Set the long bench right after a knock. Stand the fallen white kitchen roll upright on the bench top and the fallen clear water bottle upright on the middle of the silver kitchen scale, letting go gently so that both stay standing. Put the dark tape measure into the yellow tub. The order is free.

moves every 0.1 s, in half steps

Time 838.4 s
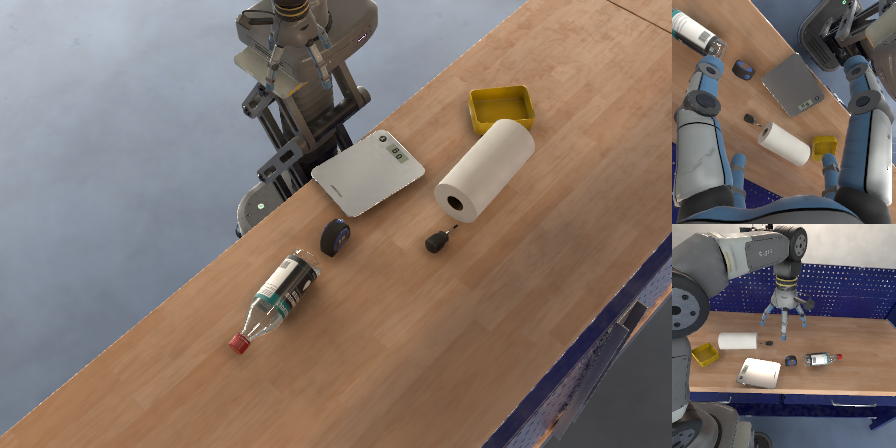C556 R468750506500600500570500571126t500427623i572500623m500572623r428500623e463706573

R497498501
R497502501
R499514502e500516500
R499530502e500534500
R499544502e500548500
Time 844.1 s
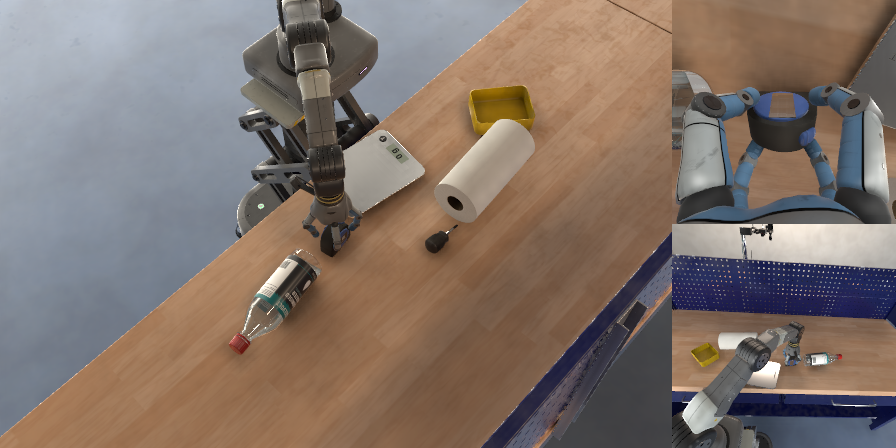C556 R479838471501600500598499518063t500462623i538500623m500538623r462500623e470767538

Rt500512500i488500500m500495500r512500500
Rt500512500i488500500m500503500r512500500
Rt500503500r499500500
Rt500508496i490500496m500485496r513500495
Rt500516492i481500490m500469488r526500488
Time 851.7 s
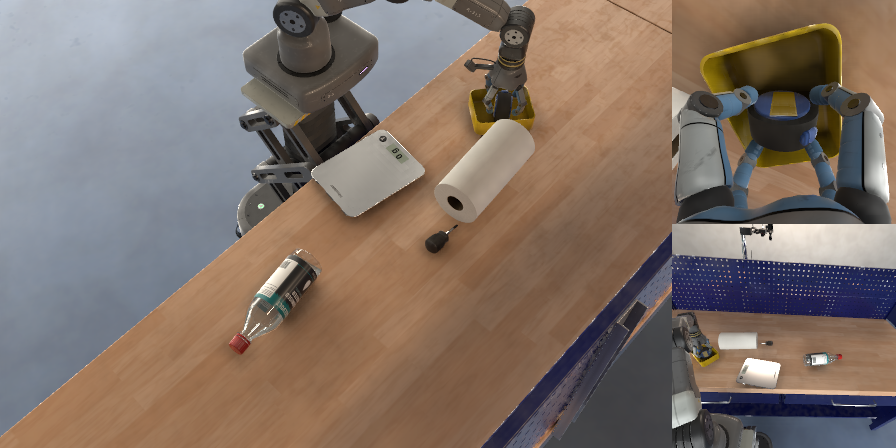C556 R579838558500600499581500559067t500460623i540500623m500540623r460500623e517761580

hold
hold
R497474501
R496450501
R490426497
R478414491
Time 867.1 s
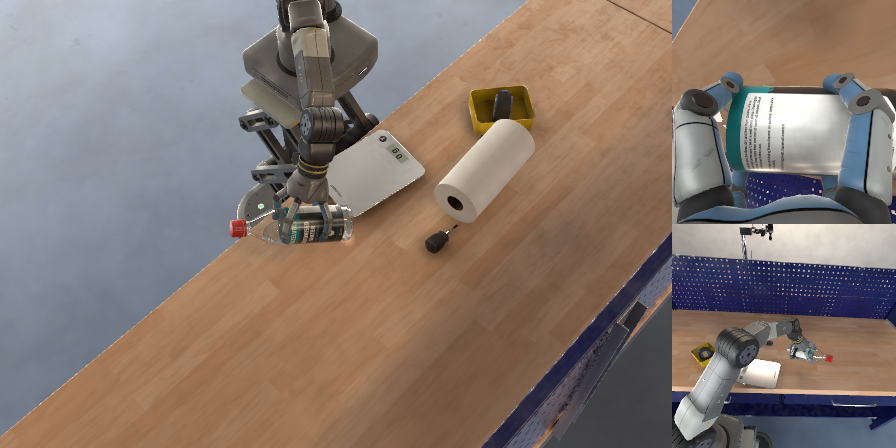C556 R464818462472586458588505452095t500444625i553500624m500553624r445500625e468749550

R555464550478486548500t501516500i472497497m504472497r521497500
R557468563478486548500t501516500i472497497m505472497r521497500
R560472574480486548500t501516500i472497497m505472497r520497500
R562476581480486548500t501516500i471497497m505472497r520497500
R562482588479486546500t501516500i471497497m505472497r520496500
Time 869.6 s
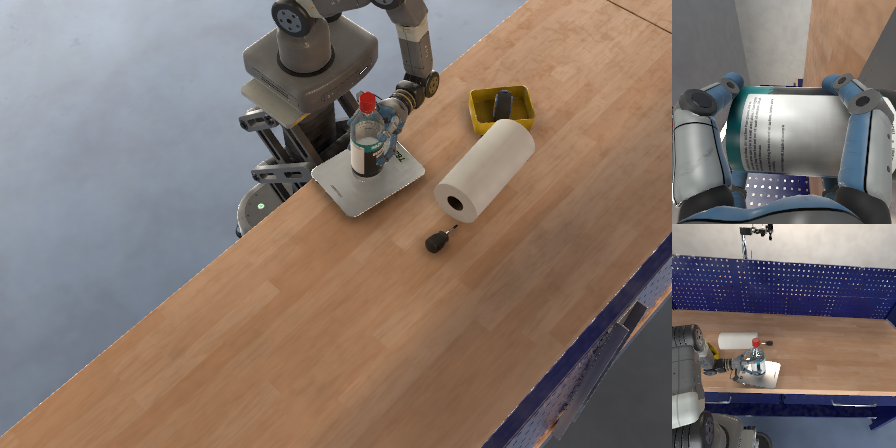C556 R498821516443494418555572456094t500445624i552500624m500553624r445500625e512759573

Rt501517500i470495496m508474497r517495500
Rt501517500i470495496m508474497r516495500
Rt501517500i470495497m508474497r516494500
Rt501517500i471495497m508474497r516494500
Rt501517500i471495497m508474498r516494501
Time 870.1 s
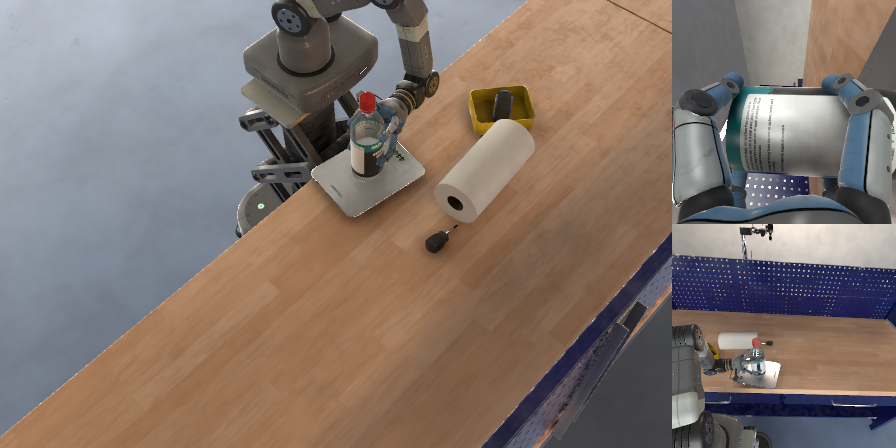C556 R498821516443494418554572457094t500445624i552500624m500553624r444500625e512759573

Rt501516501i472497498m506475498r515497501
Rt501508501i487498500m503488500r507497501
Rt500499500i500500501m500501500r499500500
Rt500498499i502500500m500502500r498500500
Rt500496499i503500500m500504500r496500500
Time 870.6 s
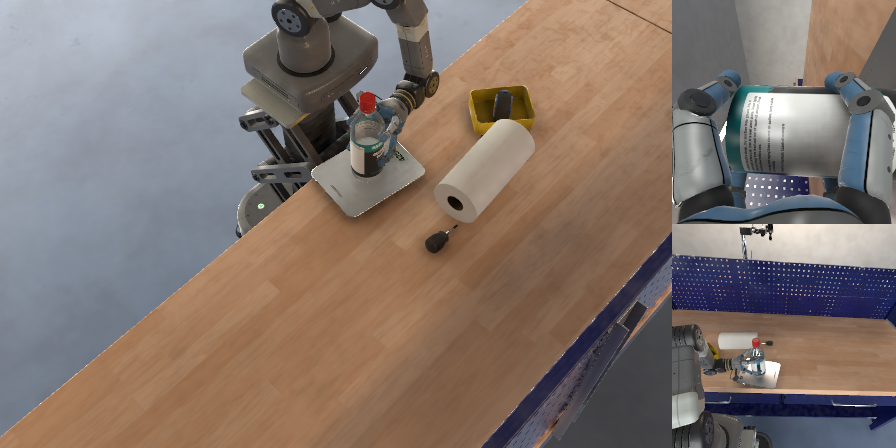C556 R498821516443494418554572457101t500442624i556500624m500556624r441500625e512759573

Rt500488499i512500500m500511500r489500500
Rt500485499i519500499m500519499r486500499
Rt500487499i520500497r489500498
Ri508500498m500507499r496500498
Rt500499500i499500500m500499500
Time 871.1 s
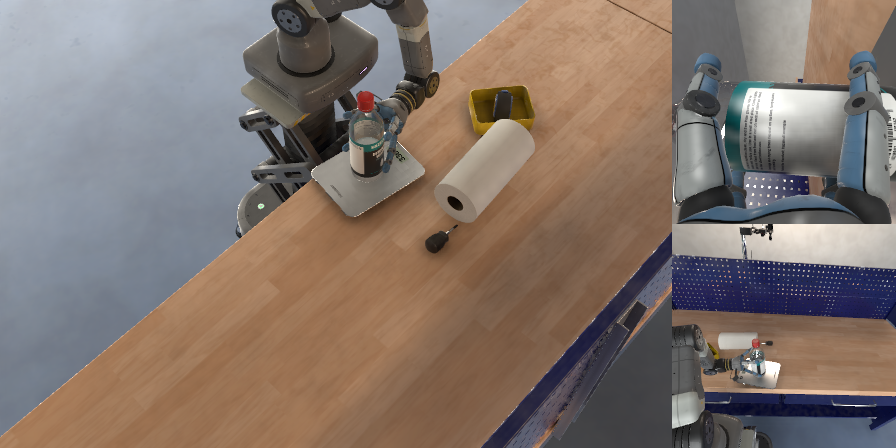C556 R498821516443494418554572457126t500425623i576500623m500574623r428500623e512759573

Rt500502501i496500501
Rt500502500r499500500
hold
hold
hold
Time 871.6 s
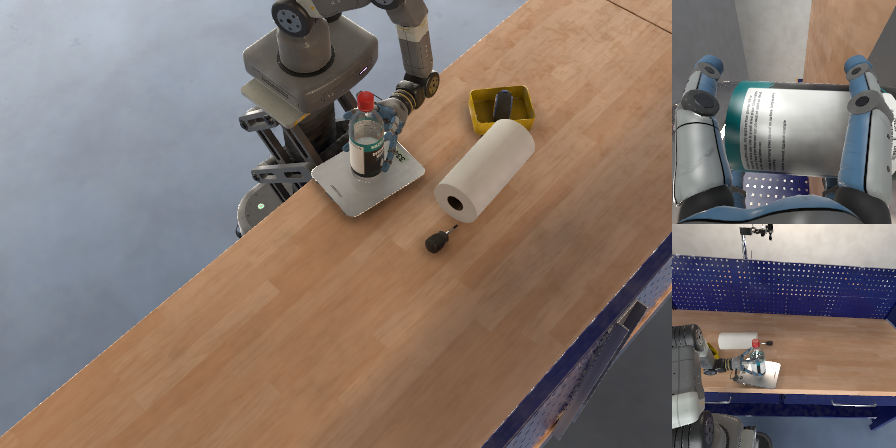C556 R498821516443494418554572457126t500427623i573500623m500573623r427500623e512759573

hold
R496498501
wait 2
R499498502
R511498518
R525496540
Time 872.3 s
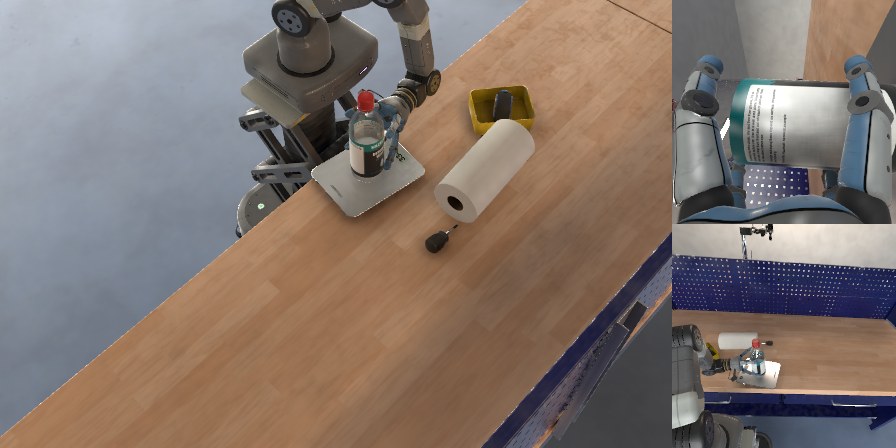C556 R499821518443494418555572457126t500427623i573500623m500573623r427500623e513759574

R540492559504498501500
R547488568507496504500
R546482553516488516500
R541478530527480526500
R542476514534476532500
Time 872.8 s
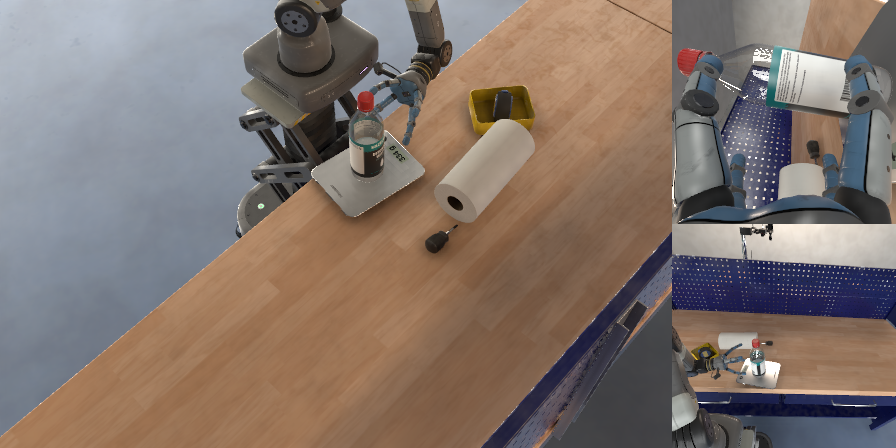C556 R513817532453500412547584475126t500427623i573500623m500573623r427500623e514755587

R547472509536474533500
R556472510536474533500
R562470510534474532500
R567472507534474532500
R573472507534474532500
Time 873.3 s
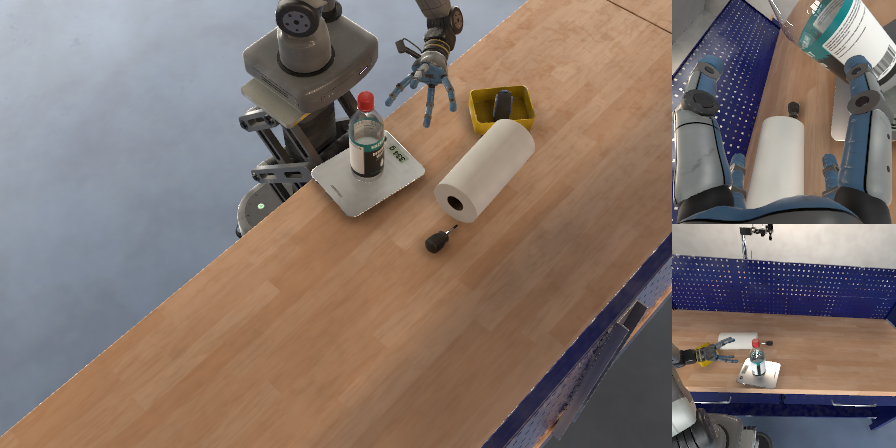C556 R530810534472518406521597513126t500427623i573500623m500573623r427500623e506745593

R578476507534474532500
R580478505536474533500
R581480503536472533500
R581484503534472532500
R577490502534474532500
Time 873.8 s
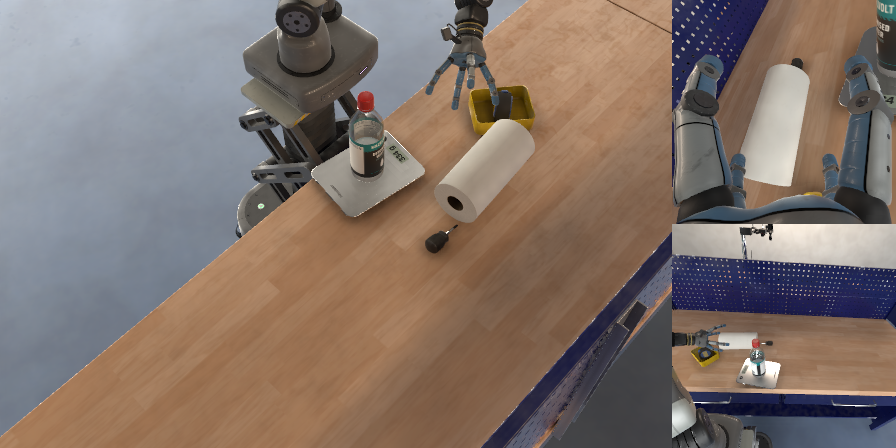C556 R553806535485542411485588544126t500427623i573500623m500573623r427500623e505743594

R576496500534474532500
R570500500534472532500
R565502500536472533500
R557506500536474533500
R547510498534474532500
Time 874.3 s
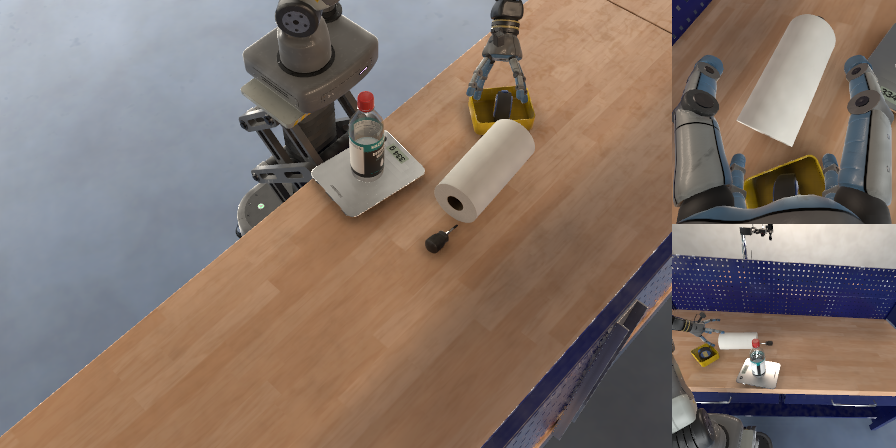C556 R571808536488565425449560561126t500427623i573500623m500573623r427500623e512751591

R537514497532474530500
R527516496529476526500
R517520493525480521500
R509522492518486516500
R504512495
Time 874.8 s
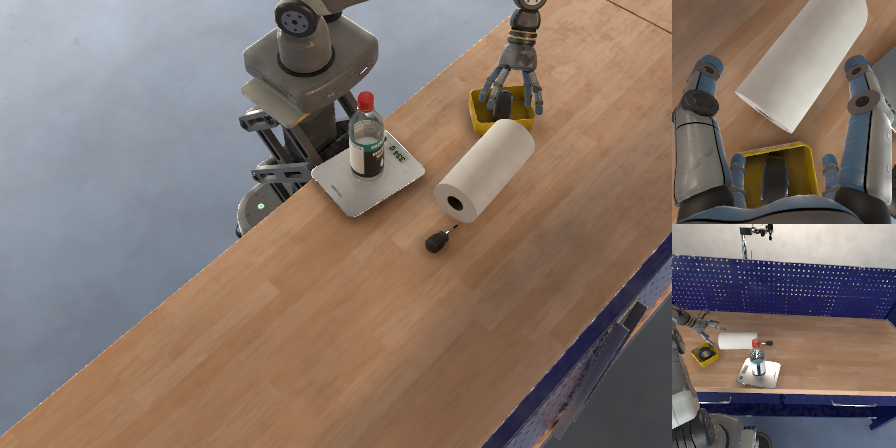C556 R577814535485578439428534561126t500427623i573500623m500573623r427500623e519762586

R499502497502498501500
hold
hold
R498498499500500500500
Ri504500498r496500498
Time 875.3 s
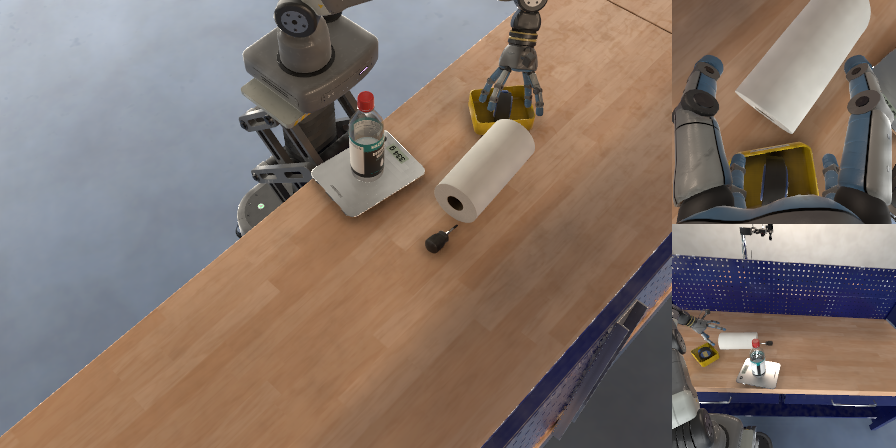C556 R577814535485578439428534561126t500427623i573500623m500573623r427500623e520763585

Ri512500494r489500494
Ri516500491r484500491
Rr485500491
Ri511500492r487500491
Ri510500492r491500493
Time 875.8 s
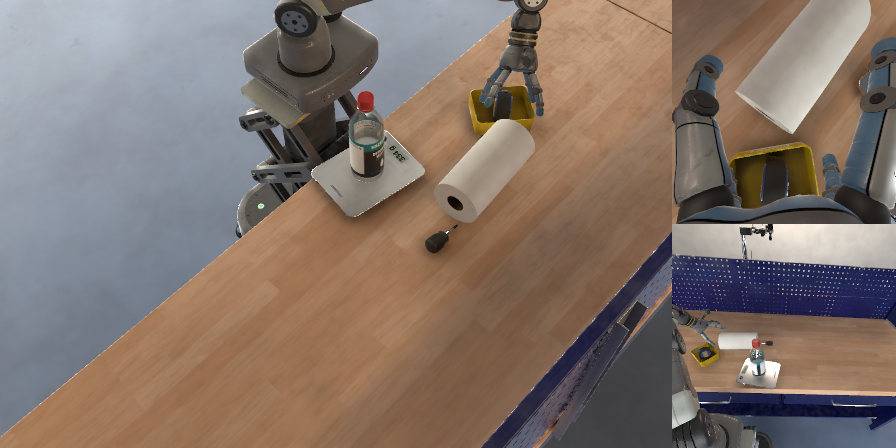C556 R577814535485578439428534561126t500427623i590500613m500573623r408500612e520763585

Rr494500495
hold
R496500499
R495516490
R494534479
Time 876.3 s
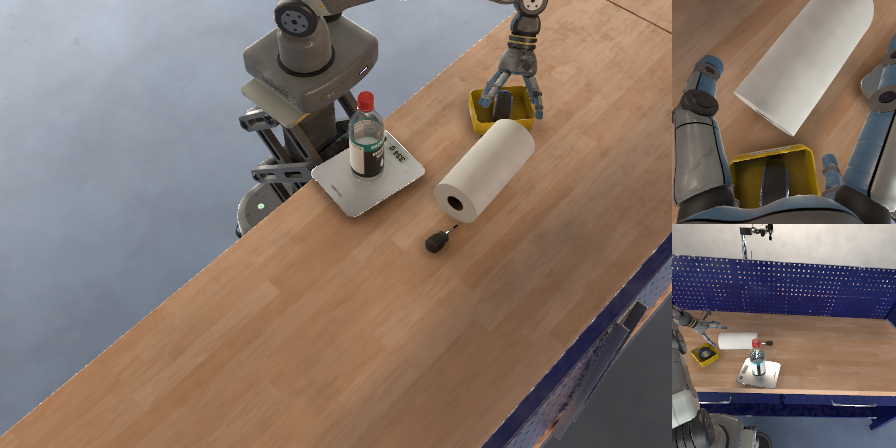C556 R577817533485578439428534561126t500427623i596500608m500573623r404500609e520763585

R491552470
R491562463501498498500
R489562463
R490554467
R490542472
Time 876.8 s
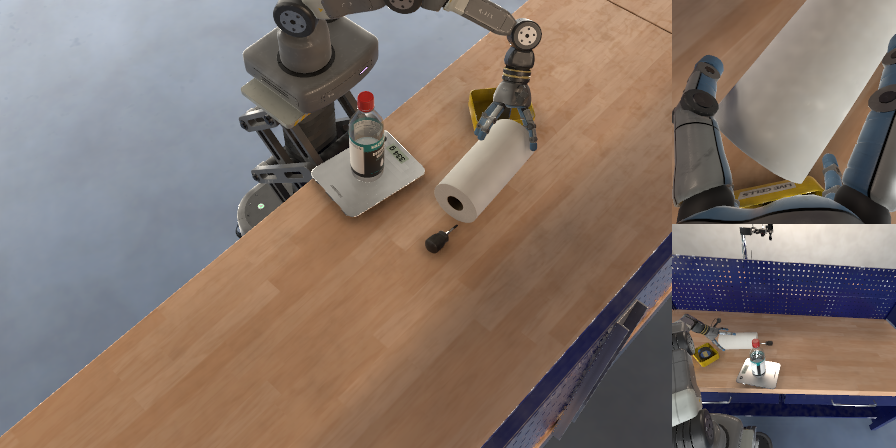C556 R575833524486578439428534561126t500427623i596500608m500573623r404500609e521768580

R492530480
R495514490
R497502497
hold
Rt500505500m500494500
Rt500513500m500488500
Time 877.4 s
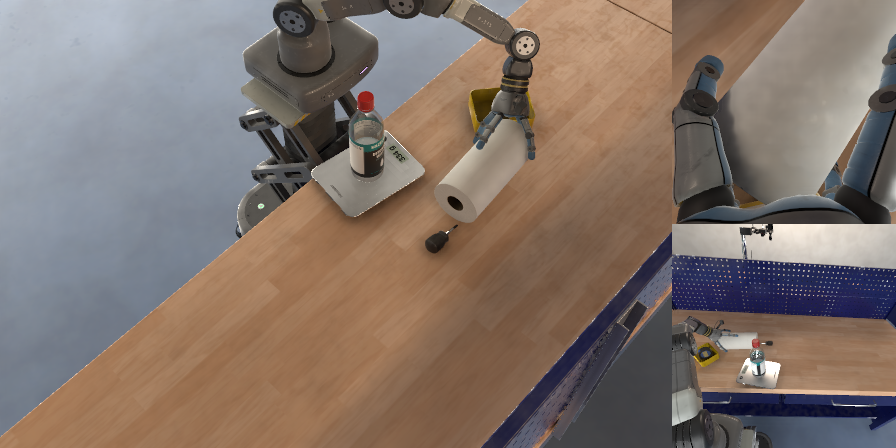C556 R575836522486578439428534561126t500427623i596500608m500572623r404500609e521770578

Rt500513500m500488500
Rt500510500m500489500
Rt500507500m500489500
Rt500499501i500500501m500494501
Rt500508502i497500503m500481501r504500503
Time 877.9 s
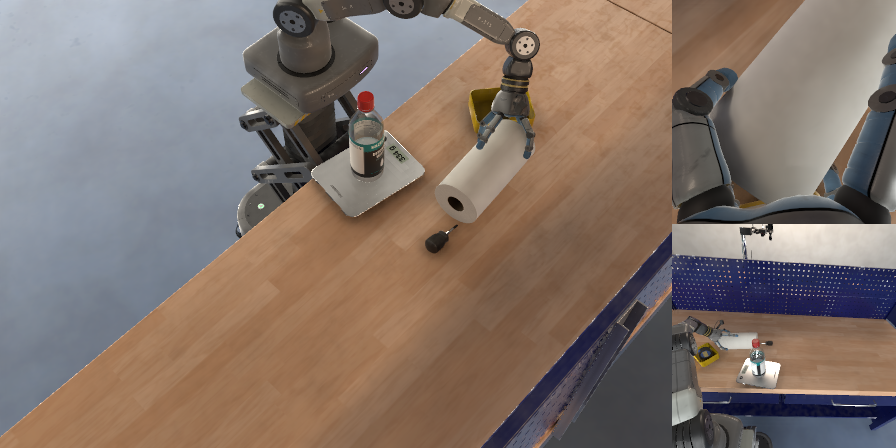C556 R575836522486578439428534560106t500439623i597500608m500559623r404500609e521770578

Rt500519502i495500504m500468499r505500504
R496494501t500524501i493500506m500467497r505500504
R491482501t500526500i493500505m500465495r505500504
R485466501t500527498i495500503r505500504
R479450501t500527497i496500502m500465494r506500504
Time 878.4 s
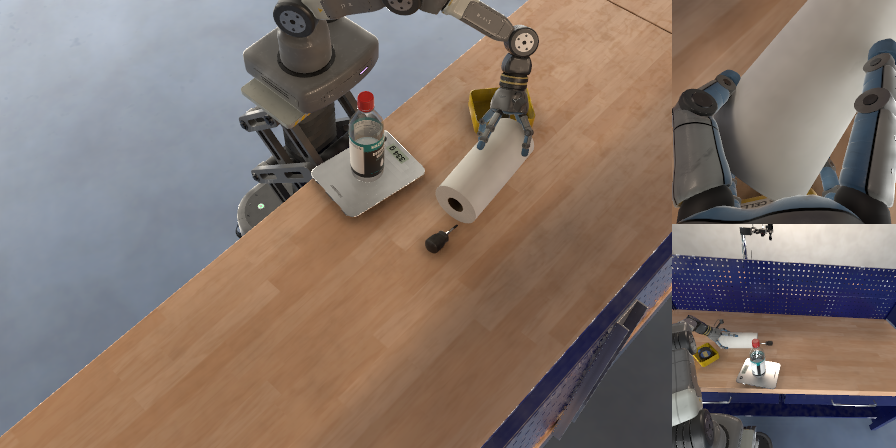C556 R574834522486578439428534560097t500442624i588500616m500553624r410500614e520767579

R473438504i494500503r506500504
R468426507t500523497i494500503m500465493r506500504
R465420505t500521498i494500503m500465493r506500503
R467426506i495500503r506500503
R471440505
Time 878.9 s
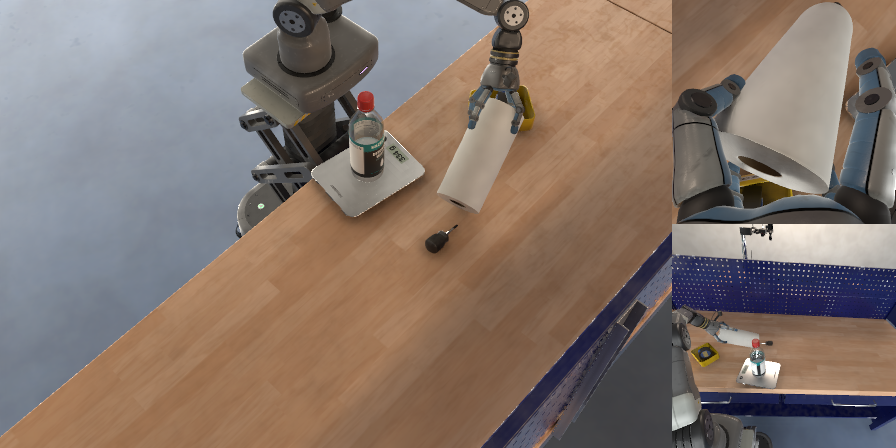C556 R567816523486578439428534560090t500447624i580500619m500551623r418500619e511753581

R482464503t500521498i496500502m500468494r506500503
hold
hold
R498496499497500501500
hold
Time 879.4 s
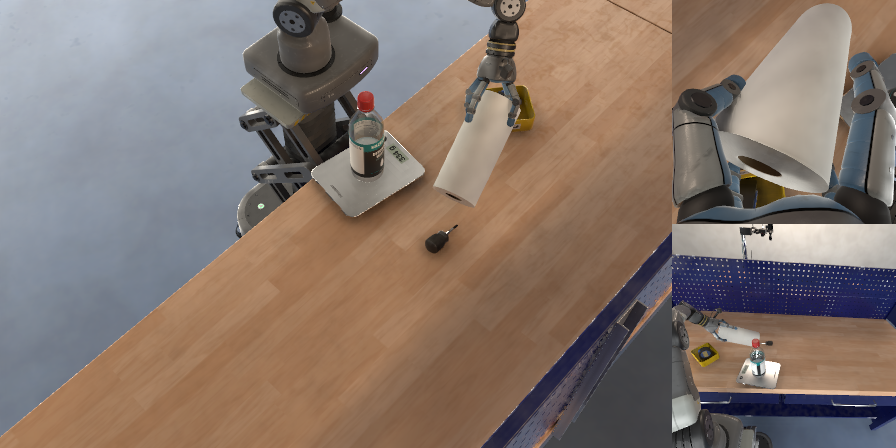C556 R564811524486578440428534561089t500448624i576500622m500550623r418500619e510751582

hold
R505472491503504490500
R515450480506510481500
R517446468514516471500
R515456461524520466500
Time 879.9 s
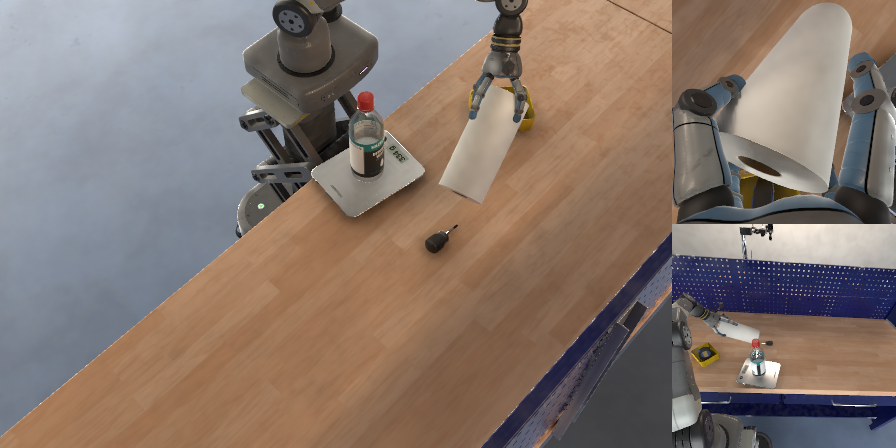C556 R567804521490581443434538565089t500448624i575500622m500549623r418500619e509752579

R509466459531522462500
R502476461535520463500
R495482465537516464500
R490484467540512462500
R482486471542508463500
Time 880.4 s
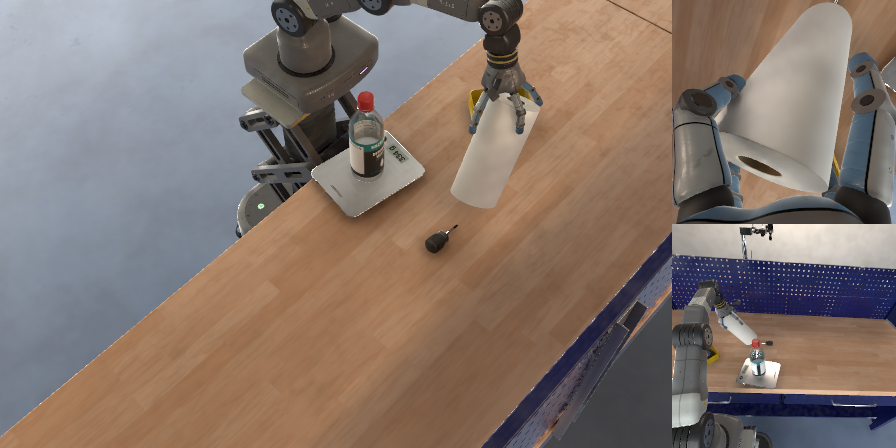C556 R569798511513595471460531586088t500448624i575500622m500549623r419500619e507758565

R478488476542506463500
R471492484541504465500
R467498491540504467500
R470510496533504475500
R476524503522502484500
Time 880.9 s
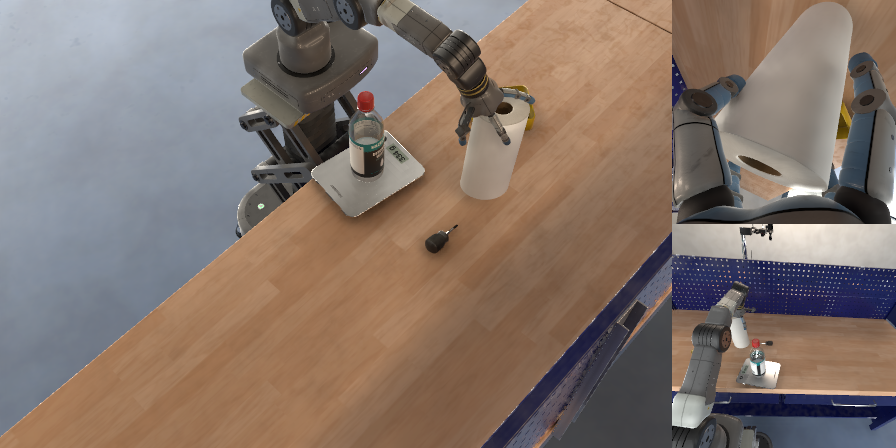C556 R563798507544590508472505596088t500448624i575500622m500549623r419500619e496757556

R486530504511502491500
R495524503
R497516501502500501500
R497512501
hold
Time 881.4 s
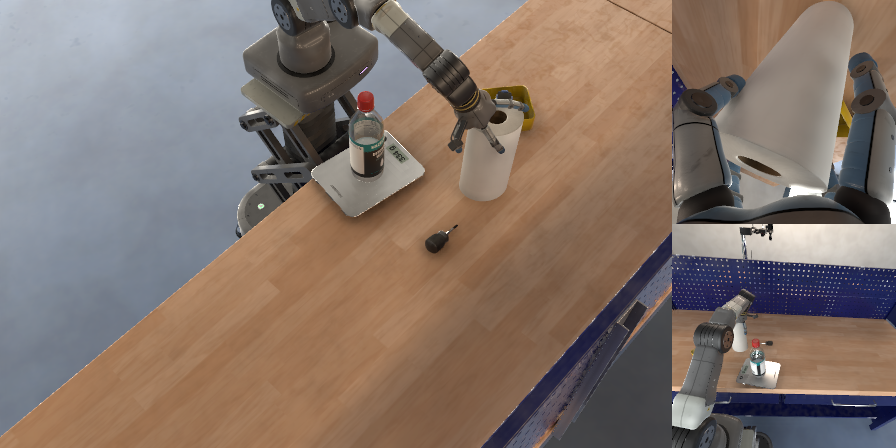C556 R562804508547587513472500596088t500448624i575500622m500549623r419500619e494756555

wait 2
R498498499500500500500
hold
R497498501
hold
R497496501
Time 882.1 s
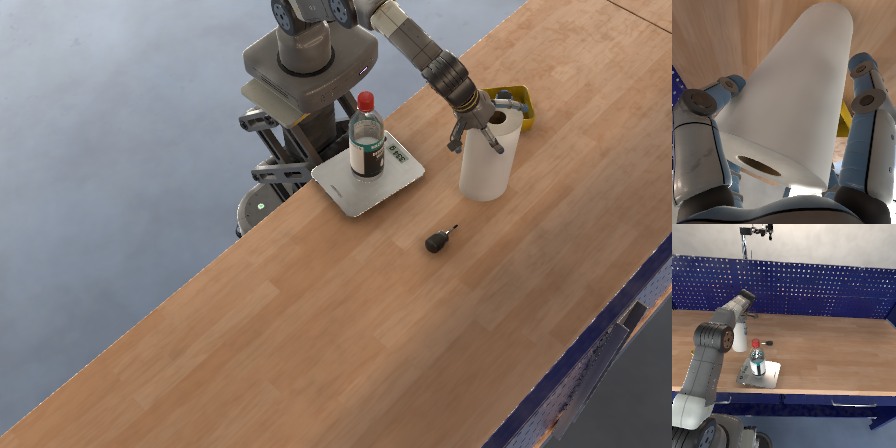C556 R562804508547587513472500596088t500448624i575500622m500549623r419500619e494756555

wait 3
Rt500519498m500471495r504500502
R497498501t500509500m500486499r502500501
Rt500499500m500501500r501500500
Rt500498500m500502500r501500500
R498498499t500496500m500504500r501500500
Rt500489501i507500497m500516500r495500498
Rt500485500i513500493m500525498r493500496
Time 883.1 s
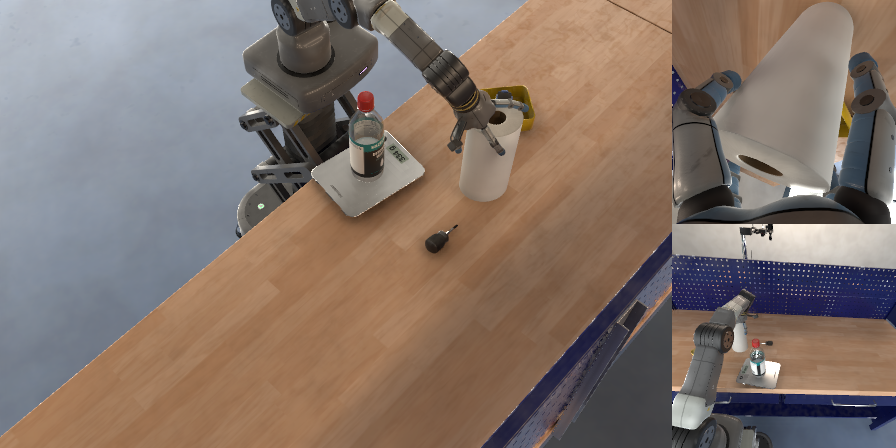C556 R562804508547587513472501596102t500441624i577500621m500556624r417500618e494756555

Rt500487499i514500492m500520498r489500493
Ri511500493m500508499r491500493
Ri509500493m500499500r493500494
Ri506500495m500497501r496500496
R496490501r497500498
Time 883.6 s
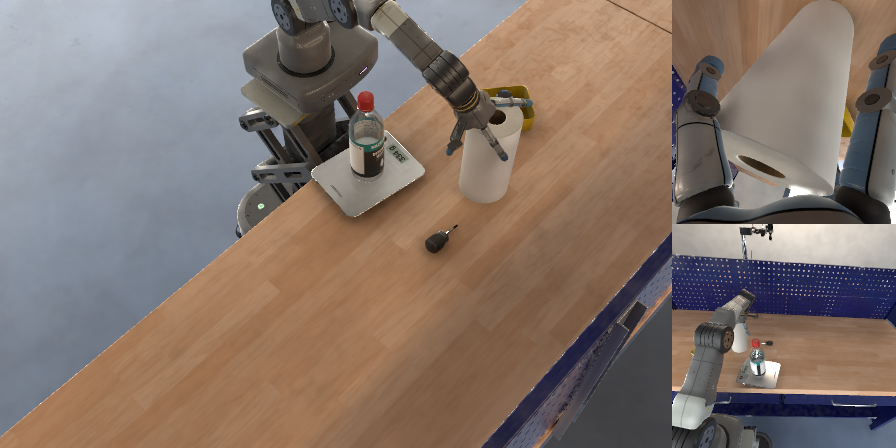C556 R562804507547587513473501596126t500428623i593500612m500573623r406500610e494756555

R491476501i503500497
R484456499i503500497
R475438498i503500497
R470426503
R463416509
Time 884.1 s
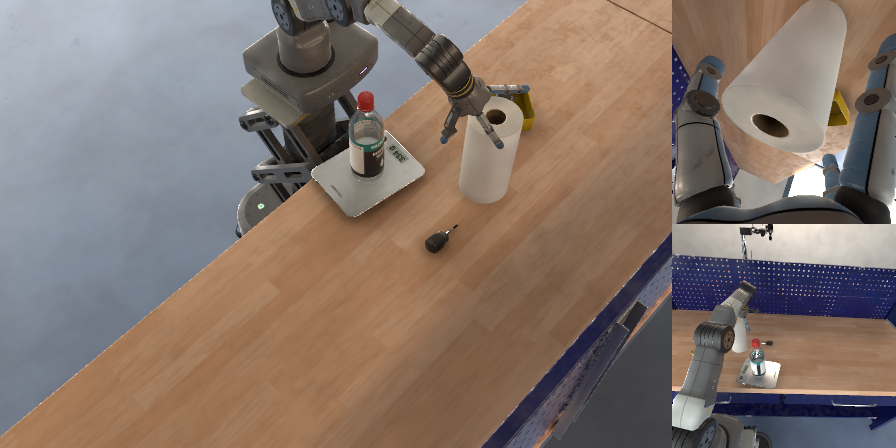C556 R557791507547587513473501596126t500428623i593500611m500573623r404500609e492754555

R462418519
R462430526
R466444527
R474458523
R482474515
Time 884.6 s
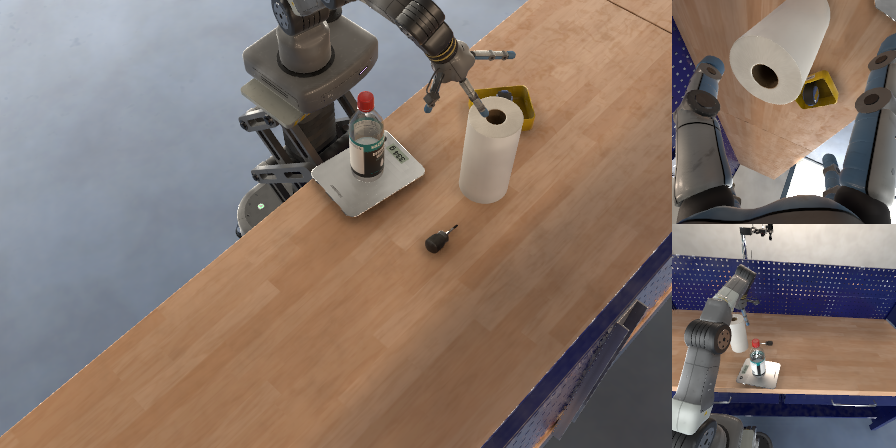C556 R549774513547587513473501596126t500428623i593500611m500573623r404500609e487746560

R491490508
hold
hold
hold
R497496501
hold
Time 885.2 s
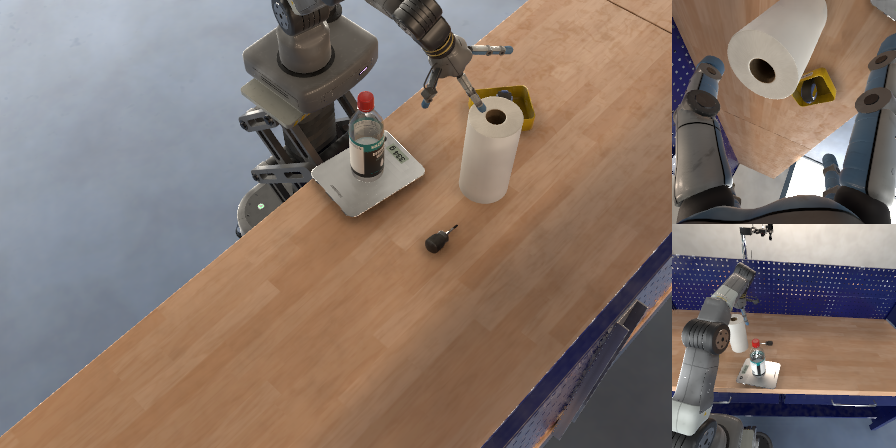C556 R548773514547587513473501596126t500428623i593500611m500573623r404500609e486746561

hold
hold
hold
hold
hold
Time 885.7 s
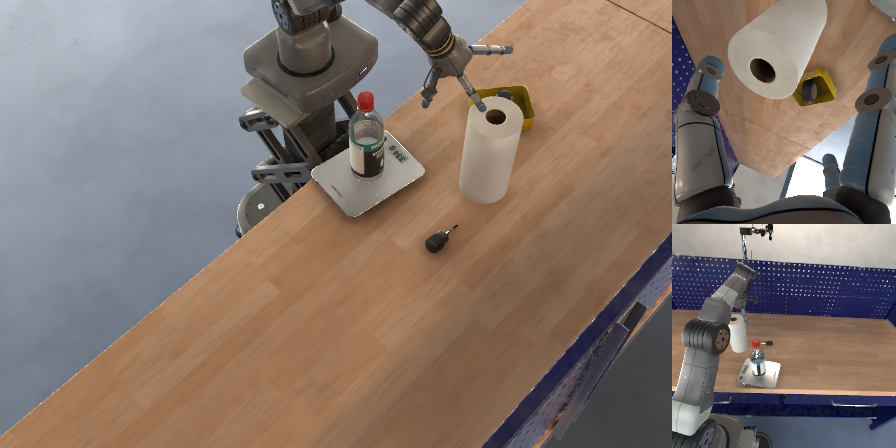C556 R548773514547587513473501596126t500428623i593500611m500573623r404500609e486746561

hold
hold
hold
hold
hold
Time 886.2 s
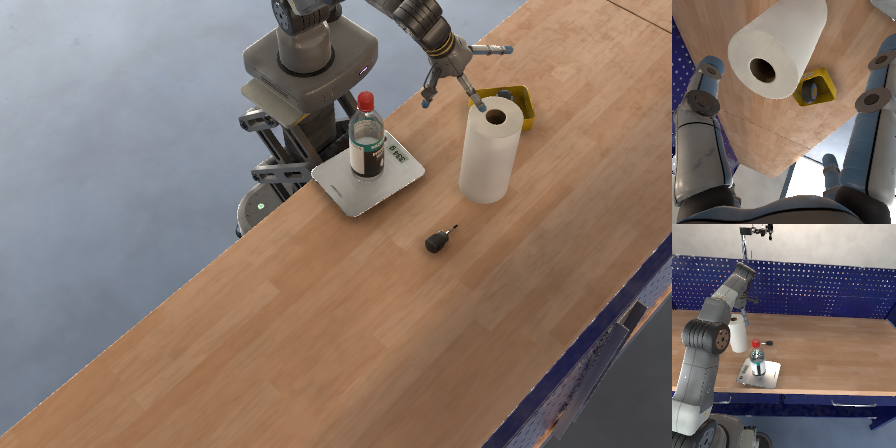C556 R548773514547587513473501596126t500428623i593500611m500573623r404500609e486746561

done
